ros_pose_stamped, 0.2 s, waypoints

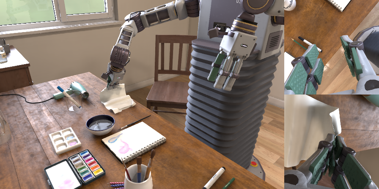R 526 -375 81, -5 -53 -85, -9 -84 53, 2. L 472 222 289, 21 -15 -97, -57 -82 0, 45. Camera 1019 552 535, -54 -72 -44, -80 61 -2
right_pose: {position: {x: 0.5257, y: -0.3749, z: 0.0810}, orientation: {x: 0.960, y: -0.049, z: -0.014, w: 0.274}}
right_gripper: {position: 0.0020}
left_pose: {position: {x: 0.4715, y: 0.2218, z: 0.2888}, orientation: {x: 0.946, y: -0.297, z: 0.124, w: 0.041}}
left_gripper: {position: 0.0447}

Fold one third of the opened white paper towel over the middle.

right_pose: {position: {x: 0.5273, y: -0.3544, z: 0.0777}, orientation: {x: 0.937, y: -0.042, z: -0.015, w: 0.348}}
right_gripper: {position: 0.0029}
left_pose: {position: {x: 0.4717, y: 0.2220, z: 0.2888}, orientation: {x: 0.946, y: -0.297, z: 0.124, w: 0.042}}
